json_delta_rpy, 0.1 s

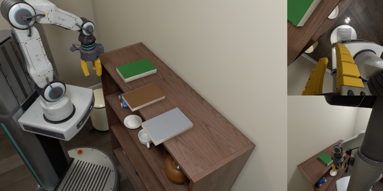R 176 187 1095, 0 0 -100, 26 -97 0, 46. Camera 659 -627 1785, -19 71 -68, 96 26 0

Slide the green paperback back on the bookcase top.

{"arm": {"position": {"x": 6.9, "y": 0.7, "z": -0.9}, "grip": 0.44}}
